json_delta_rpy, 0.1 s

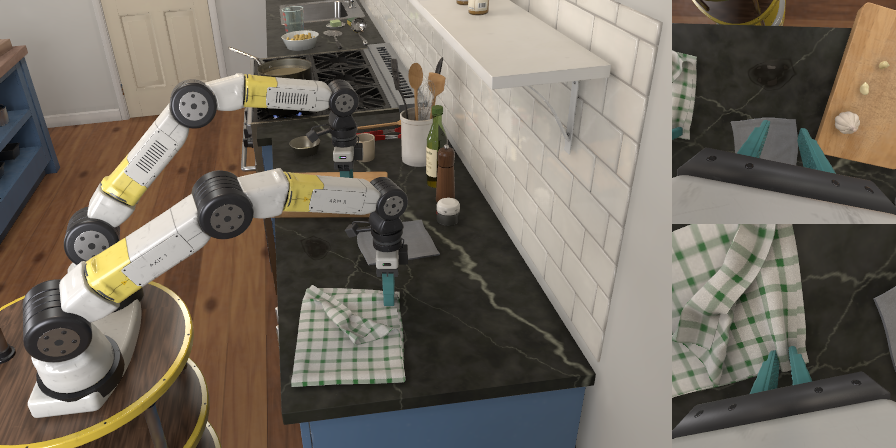R 758 1 16, 0 0 -100, 19 98 0, 19. L 704 302 138, 0 0 -100, 20 98 0, 49. Camera 582 -1185 939, 5 86 -51, 99 -10 -7

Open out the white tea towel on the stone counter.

{"right": {"position": {"x": 0.9, "y": 0.5, "z": 0.0}, "grip": 0.27}}
